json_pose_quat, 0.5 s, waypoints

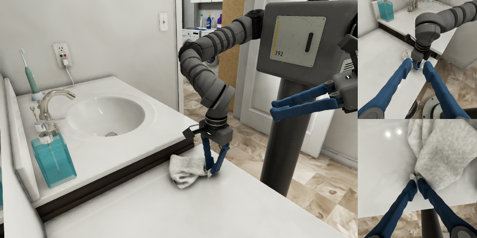R 516 74 832, 1 1 -100, 10 -99 -1, 3. L 444 212 1077, 48 -72 -50, -83 -56 0, 27. Camera 873 480 1301, -44 -76 -47, -86 51 -3
{"right": {"position": [0.516, 0.074, 0.832], "rotation": [0.005, -0.999, -0.052, -0.004], "gripper": 0.003}, "left": {"position": [0.444, 0.212, 1.077], "rotation": [0.234, 0.765, -0.407, 0.441], "gripper": 0.027}}

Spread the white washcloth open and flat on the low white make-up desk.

{"right": {"position": [0.515, 0.073, 0.828], "rotation": [0.005, -0.999, -0.052, -0.003], "gripper": 0.000}}
